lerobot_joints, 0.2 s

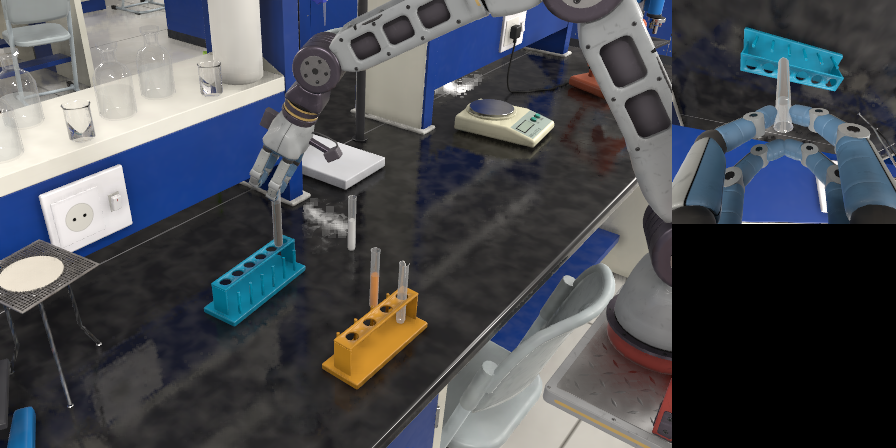R joints -24 26 93 -3 37 -85, 878 273 1121, 38 14 -91, -37 93 -1, 8, tips 18 -12 145, 18 12 145, -18 5 142, -18 -5 142. Torso joints 455. Base. Camera 140 970 1655, 55 -66 -52, -77 -64 0
{"j1.pos": -24.4, "j2.pos": 26.4, "j3.pos": 92.5, "j4.pos": -2.7, "j5.pos": 37.0, "j6.pos": -85.4, "grip.pos": 7, "thumb_x.pos": 18.4, "thumb_y.pos": -12.2, "thumb_z.pos": 145.0, "index_x.pos": 18.4, "index_y.pos": 12.0, "index_z.pos": 144.9, "middle_x.pos": -18.4, "middle_y.pos": 4.6, "middle_z.pos": 141.9, "ring_x.pos": -18.4, "ring_y.pos": -4.6, "ring_z.pos": 141.9, "t1.pos": 455.0, "forward.pos": 0.0, "left.pos": 0.0, "turn_left.pos": 0.0}

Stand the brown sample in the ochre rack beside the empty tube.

{"j1.pos": -25.4, "j2.pos": 20.6, "j3.pos": 101.6, "j4.pos": 1.9, "j5.pos": 34.1, "j6.pos": -95.1, "grip.pos": 0, "thumb_x.pos": 18.4, "thumb_y.pos": 19.6, "thumb_z.pos": 124.6, "index_x.pos": 18.4, "index_y.pos": -30.5, "index_z.pos": 113.2, "middle_x.pos": -18.4, "middle_y.pos": -30.4, "middle_z.pos": 114.5, "ring_x.pos": -18.4, "ring_y.pos": 30.4, "ring_z.pos": 114.5, "t1.pos": 455.0, "forward.pos": 0.0, "left.pos": -0.1, "turn_left.pos": 0.0}
